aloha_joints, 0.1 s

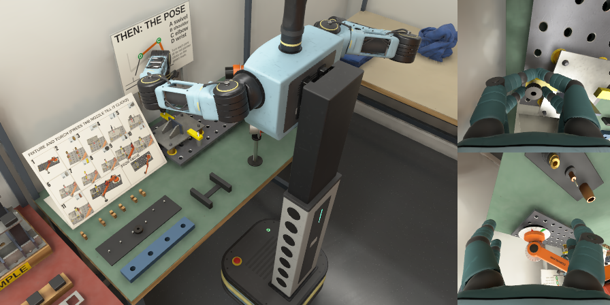R joints 97 145 -110 135 97 -62 -140, 251 -420 1041, 41 29 -87, -58 81 0, 112, tips 19 -66 131, 19 66 131, -19 66 131, -19 -66 131. L joints 77 19 -94 66 81 -79 59, 553 99 965, 0 2 -100, -98 -18 -1, 0, tips 19 8 126, 19 -2 124, -19 -19 131, -19 19 131. Torso joints 824. Base. Camera -520 880 1987, 48 -52 -70, -74 -68 -1
[1.351, 0.330, -1.633, 1.150, 1.414, -1.378, 1.027, 0.00, 0.019, 0.008, 0.126, 0.019, -0.002, 0.124, -0.019, -0.019, 0.131, -0.019, 0.019, 0.131, 1.690, 2.522, -1.919, 2.361, 1.698, -1.080, -2.445, 1.00, 0.019, -0.066, 0.131, 0.019, 0.066, 0.131, -0.019, 0.066, 0.131, -0.019, -0.066, 0.131, 0.824, 0.000, 0.000, 0.000]

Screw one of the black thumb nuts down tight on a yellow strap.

[1.339, 0.327, -1.636, 1.142, 1.407, -1.365, 1.025, 0.00, 0.019, -0.002, 0.121, 0.019, 0.013, 0.115, -0.019, 0.016, 0.110, -0.019, -0.017, 0.109, 1.690, 2.523, -1.919, 2.363, 1.698, -1.080, -2.444, 1.00, 0.019, -0.066, 0.131, 0.019, 0.066, 0.131, -0.019, 0.066, 0.131, -0.019, -0.066, 0.131, 0.824, 0.000, 0.000, 0.000]
